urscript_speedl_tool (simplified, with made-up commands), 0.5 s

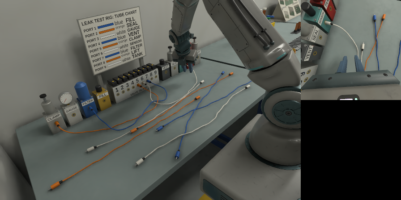R 144 408 924, 21 91 37, 86 1 -51, 23. Base. Camera 1353, -6 52 85, 99 12 0

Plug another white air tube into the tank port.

speedl(in_tool([0.036, 0.100, 0.124, -0.19, 0.01, 0.40]), a=5)
rq_move(202)
set_base([0.000, 0.000, 0.000])
